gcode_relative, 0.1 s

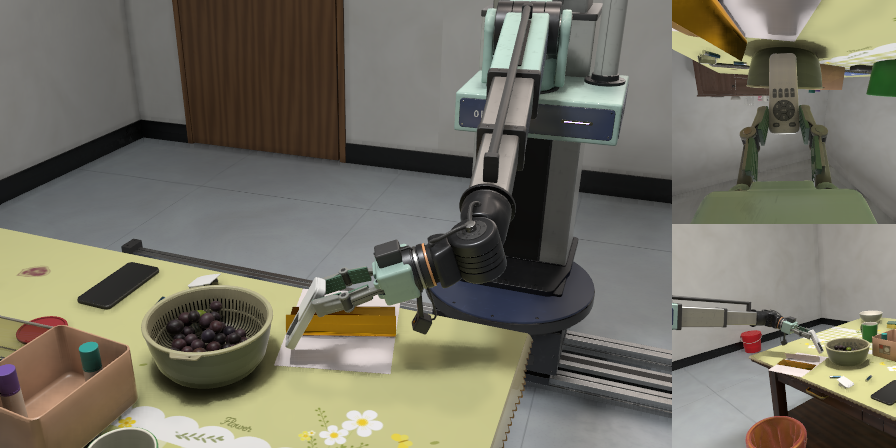R 881 -129 112, 35 -88 -32, 92 39 -7, 38. Camera 1691 247 637, -83 -36 -42, -39 92 -2

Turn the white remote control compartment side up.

G91 G1 X0.0 Y0.0 Z-0.7 A0.0 B-0.2 C-0.1 S37.0
